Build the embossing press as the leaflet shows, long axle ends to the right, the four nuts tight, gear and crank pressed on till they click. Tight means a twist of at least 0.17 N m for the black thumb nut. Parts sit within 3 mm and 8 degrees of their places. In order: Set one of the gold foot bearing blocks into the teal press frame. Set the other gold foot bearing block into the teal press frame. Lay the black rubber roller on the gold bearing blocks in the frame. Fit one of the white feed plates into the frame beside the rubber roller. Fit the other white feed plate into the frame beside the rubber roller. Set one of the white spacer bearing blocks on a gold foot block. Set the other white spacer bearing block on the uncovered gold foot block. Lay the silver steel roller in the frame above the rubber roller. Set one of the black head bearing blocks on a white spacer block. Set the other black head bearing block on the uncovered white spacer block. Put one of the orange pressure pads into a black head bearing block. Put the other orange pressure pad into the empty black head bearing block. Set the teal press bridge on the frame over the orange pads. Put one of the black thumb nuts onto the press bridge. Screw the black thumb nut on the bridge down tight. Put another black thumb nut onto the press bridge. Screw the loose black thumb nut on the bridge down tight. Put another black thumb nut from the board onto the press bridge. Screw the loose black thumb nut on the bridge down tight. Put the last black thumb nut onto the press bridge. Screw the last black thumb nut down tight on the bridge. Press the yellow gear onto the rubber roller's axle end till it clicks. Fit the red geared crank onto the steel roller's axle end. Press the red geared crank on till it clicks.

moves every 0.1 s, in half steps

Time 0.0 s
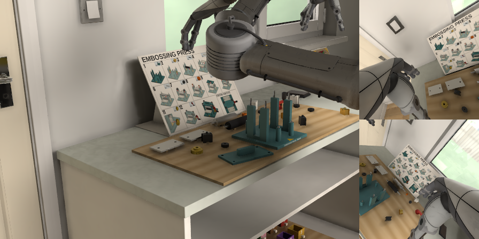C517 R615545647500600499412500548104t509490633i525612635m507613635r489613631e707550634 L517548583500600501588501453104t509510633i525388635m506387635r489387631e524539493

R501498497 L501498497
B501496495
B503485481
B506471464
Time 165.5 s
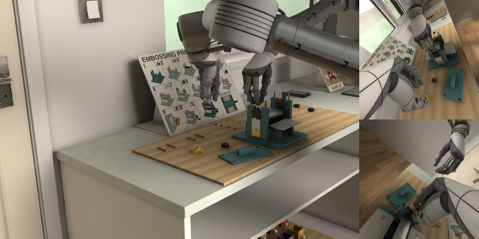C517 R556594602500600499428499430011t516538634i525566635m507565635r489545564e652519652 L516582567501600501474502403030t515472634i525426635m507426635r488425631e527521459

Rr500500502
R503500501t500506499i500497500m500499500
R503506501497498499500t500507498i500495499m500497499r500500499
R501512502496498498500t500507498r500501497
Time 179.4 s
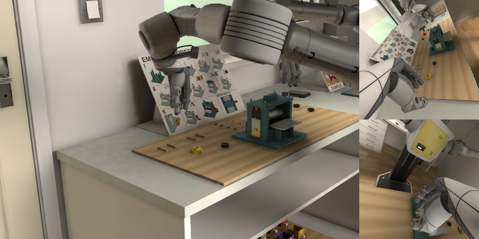C517 R590590646501600498526498404039t514523634i526579636m507578636r489543571e667542665 L495582546501600501474502403030t515472634i525426635m507426635r488426631e531524448

R564516590503538501500e578508519
R564518590502538499500e573508513
R562522591502538499500e563506509
R560522590503536501500
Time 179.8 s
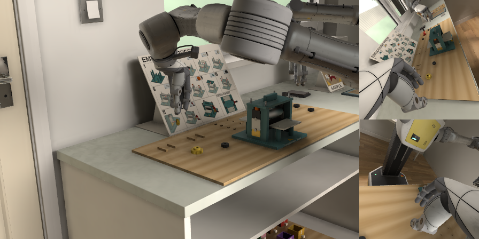C517 R605595669501600499493499400039t514523634i526579636m507578636r489543571e684543668 L495582546501600501474502403030t515472634i525426635m507426635r488426631e531524448

R558524587503536501500
R553538575502538499500
R545556564502538499500
R532570544503532501500e532526502
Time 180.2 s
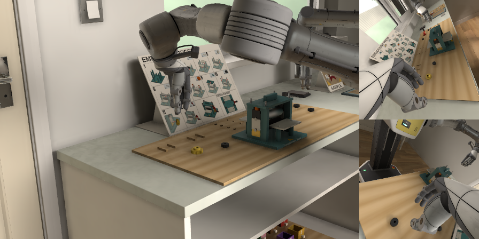C517 R616604686501600499466500406039t514523634i526579636m507578636r489543571e695547669 L495582546501600501474502403030t515472634i525426635m507426635r488426631e531524448

R521576525503524501500e522524501
R510562508501516502500
R503542501501510502500
R501520497
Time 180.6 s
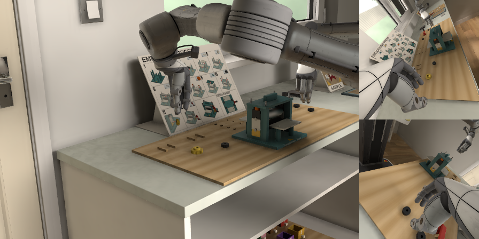C517 R618617689501600500453500412039t514523634i526579636m507578636r489543571e699552669 L495582546501600501474501403030t515472634i525426635m507426635r488426631e531524448

hold
hold
R502498499500502500500
R502498499
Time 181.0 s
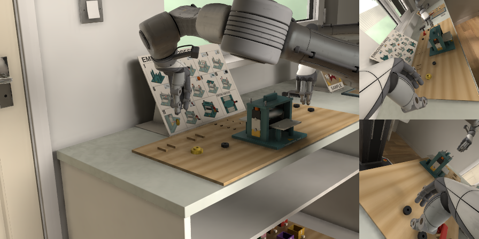C517 R618618689501600500452500412039t514523634i526579636m507578636r489543571e700552669 L495582546501600501474501403030t515472634i525426635m507426635r488426631e531524448

R502498499500500500500
R502500496
R508506490
R514516485
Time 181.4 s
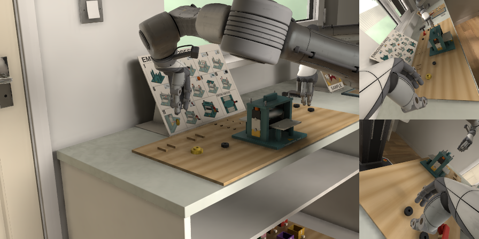C517 R619620688501600500452500412039t514523634i526579636m507578636r489543571e701552669 L495582546501600501474502403030t515472634i525426635m507426635r488426631e531524448

R513520486
R510520489
R508520493
R505518497
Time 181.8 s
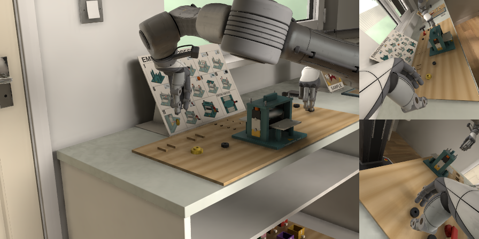C517 R621624686501600500452500412039t514523634i526579636m507578636r489543571e703554669 L495582546501600501474501403030t515472634i525426635m507426635r488426631e531524448

R503510498
hold
hold
Rt500502500i500496500m500498500
Rt501506500i500493499m500494499
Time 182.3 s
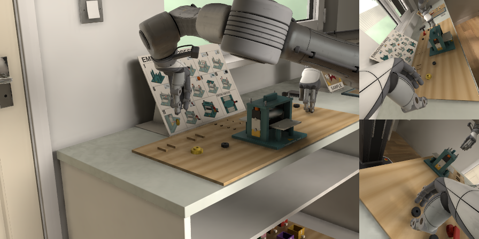C517 R621625686501600500452500412037t514524634i526577636m507577635r489543571e703555669 L495582546501600501474501403030t515472634i525426635m507426635r488426631e531524448

Rt501509501i500490500m500491500
Rt502511500i500494500m500489500
Rt501504500i500495500m500495500
Rt501504500i500495500m500495500
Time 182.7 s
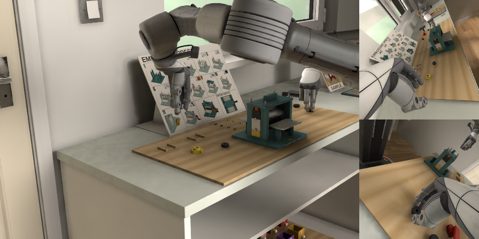C517 R621625686501600500452500412020t516533635i526569636m507568636r489543571e703555669 L495582546501600501474501403030t515472634i525426635m507426635r488426631e531524448

Rt500504499i499496499m499498499
Rt501512496i499495498m499495498r500501498
Rt502516495i499494498m499494497r500500497
Rt501514496r500500497
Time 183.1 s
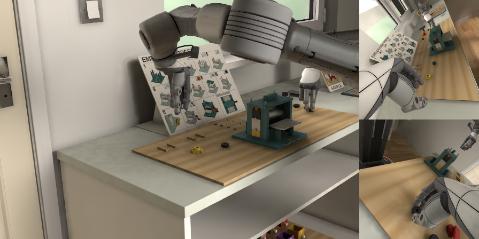C517 R621625686501600500452500412016t516535634i526568636m506566635r489544569e703555669 L495582546501600501474501403030t515472634i525426635m507426635r488426631e531524448

Rt501514496i499491498m500494498r500500497
Rt501514496r500500497
Rt501514496r500500497
Rt501513496i498492497r500501497
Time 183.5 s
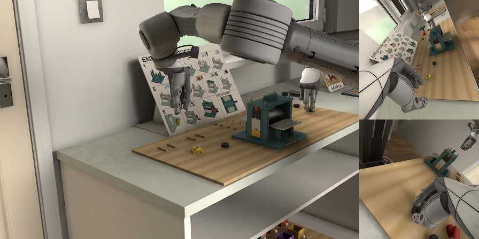C517 R621625686501600500452500412016t516535634i526567636m506566635r489543565e703555669 L495582546501600501474501403030t515472634i525426635m507426635r488426631e531524448

Rt500512497i498493498r500501497
R501498497t500511497m500495498r500501497
Rt500511497m500496498r500501497
Rt500511497i499494498
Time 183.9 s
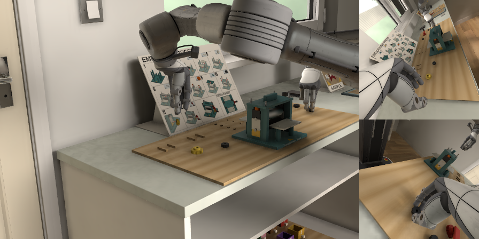C517 R621625686501600500452500412016t516534634i525567636m506566635r489545561e703555669 L495582546501600501474501403030t515472634i525426635m507426635r488426631e531524448

Rt500511497r500501499
Rt500511497r500501499
Rt500511497
R499488498500498500500t500512497i499493498
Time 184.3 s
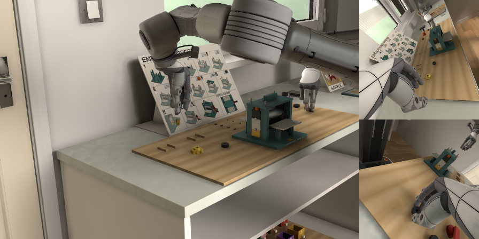C517 R621625686501600500452500412016t516534634i526567636m506566635r489546560e703555669 L495582546501600501474501403030t515472634i525426635m507426635r488426631e531524448

R495470496500496500500t500513496
R486450485500492500500t500513496e486478499
R477434469500486500500t500513496e477468500
R470422457500480500500t500513496m500495498
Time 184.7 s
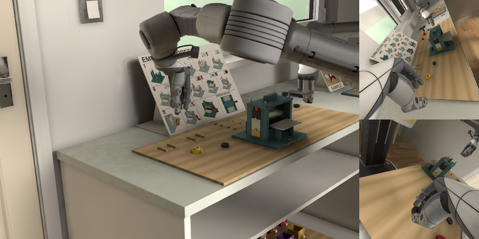C517 R617614682501600500460500409016t516535634i526567636m506566635r489546560e701550669 L495582546501600501474501403030t515472634i525426635m507426635r488426631e531524448

R464412454500476500500t500513496
R461410453500474500500t499513496i499492497
R463416452500472500500t499513496
R457426446499472498500t499513496e437472495
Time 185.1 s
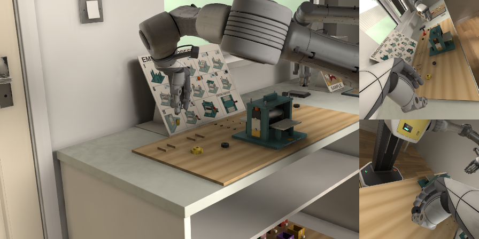C517 R608595671500600501479501402016t516535634i526567635m507566635r489546560e693544669 L495582546501600501474501403030t515472634i525426635m507426635r488426631e531524448

R450436441499470498500t499514496e426474492
R443446434498468501500t499515495i498492498m500494498e421482491
R441458430498468501500t499515495e419488487
R441470430500468500500t499515495e409490484
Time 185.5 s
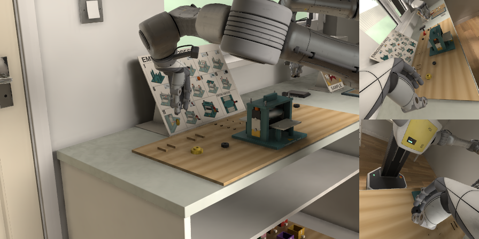C517 R595584657500600500503500400015t516535634i526567636m507566635r489546560e678539667 L495582546501600501474501403030t515472634i525426635m507426635r488426631e531524448

R436478426500466500500t499514495e404496478
R434486423500466500500t499514496e400500472
R434496423500468500500t499513496m500495498e402502467
R434500423498468501500t499514496e402502460
